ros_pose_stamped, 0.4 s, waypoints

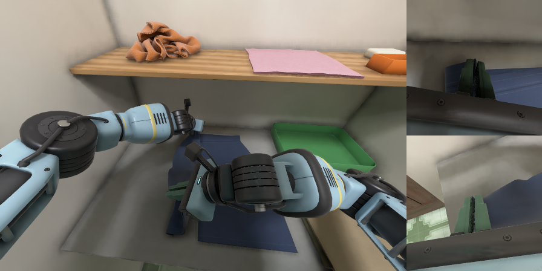R 369 61 982, 24 75 -62, 95 -31 0, 5. L 763 -6 883, 72 -31 -63, -39 -92 1, 6. Base. Head -3 42. Camera 195 -4 1323, 74 -4 -67, -5 -100 0
right_pose: {position: {x: 0.3694, y: 0.0606, z: 0.9818}, orientation: {x: -0.727, y: -0.530, z: -0.354, w: 0.255}}
right_gripper: {position: 0.0047}
left_pose: {position: {x: 0.7626, y: -0.0062, z: 0.8833}, orientation: {x: 0.884, y: -0.178, z: 0.423, w: 0.089}}
left_gripper: {position: 0.0057}
base: {forward: 0.0000, left: 0.0000, turn_left: 0.000}
head: {pan: -0.051, tilt: 0.734}

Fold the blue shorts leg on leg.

right_pose: {position: {x: 0.3681, y: 0.0546, z: 0.9838}, orientation: {x: -0.728, y: -0.529, z: -0.353, w: 0.255}}
right_gripper: {position: 0.0066}
left_pose: {position: {x: 0.7622, y: -0.0089, z: 0.8838}, orientation: {x: 0.884, y: -0.179, z: 0.424, w: 0.089}}
left_gripper: {position: 0.0071}
base: {forward: -0.0001, left: -0.0001, turn_left: 0.000}
head: {pan: -0.053, tilt: 0.734}
